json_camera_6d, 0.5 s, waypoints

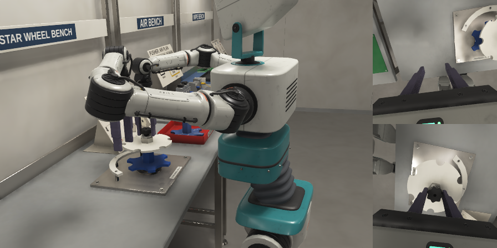R -156 32 1408, 3 95 31, -97 -5 24, 46. L -191 56 1095, 3 95 31, 28 -30 91, 66. Base. Camera 629, -3 -95 -31
{"right": {"position": [-0.156, 0.032, 1.408], "rotation": [-0.247, 0.304, -0.920, -0.968, -0.046, 0.245], "gripper": 0.046}, "left": {"position": [-0.191, 0.056, 1.095], "rotation": [-0.960, -0.057, 0.276, 0.280, -0.304, 0.911], "gripper": 0.066}, "base": [0.000, 0.000, 0.000]}

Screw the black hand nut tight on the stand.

{"right": {"position": [-0.156, 0.033, 1.407], "rotation": [-0.428, 0.289, -0.857, -0.903, -0.103, 0.416], "gripper": 0.057}, "left": {"position": [-0.191, 0.056, 1.095], "rotation": [-0.960, -0.055, 0.276, 0.280, -0.303, 0.911], "gripper": 0.066}, "base": [0.000, 0.000, 0.000]}
